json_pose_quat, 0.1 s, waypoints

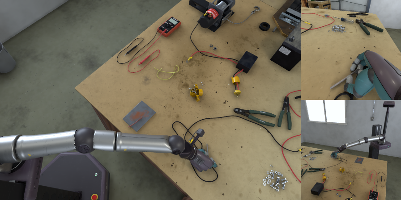R 45 -865 -3, 30 -45 -84, -81 -58 2, 6, tips 18 30 106, 18 60 108, 6 44 74, -10 40 66, -21 39 60. Camera -154 -597 1036, 44 -1 -90, -4 -100 -1
{"arm": {"position": [0.045, -0.865, -0.003], "rotation": [0.139, 0.854, -0.436, 0.247], "gripper": 0.006, "thumb": [0.018, 0.030, 0.106], "index": [0.018, 0.060, 0.108], "middle": [0.006, 0.044, 0.074], "ring": [-0.010, 0.040, 0.066], "little": [-0.021, 0.039, 0.060]}}

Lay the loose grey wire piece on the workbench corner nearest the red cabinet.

{"arm": {"position": [0.055, -0.861, -0.006], "rotation": [0.140, 0.841, -0.466, 0.239], "gripper": 0.000, "thumb": [0.018, 0.036, 0.107], "index": [0.018, 0.057, 0.108], "middle": [0.007, 0.044, 0.074]}}
